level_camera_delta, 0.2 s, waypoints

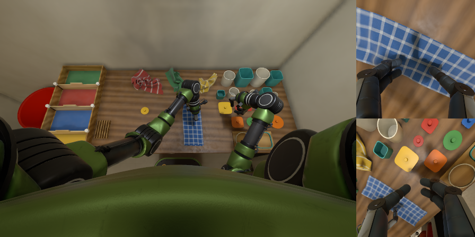R 318 724 344, 0 99 14, 67 10 -74, 18, tips 0 -19 146, 12 17 147, -12 17 146. L 89 848 363, 0 100 9, 35 8 -93, 54, tips 0 36 145, 12 -35 147, -12 -35 146. Base. Head 0 69. Camera 905, 0 93 36, 100 0 0

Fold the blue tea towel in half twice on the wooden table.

R500500500500500500501t500500500i500500500m500500500 L503513492495523502501t500500500i500500500m500500500 E500500
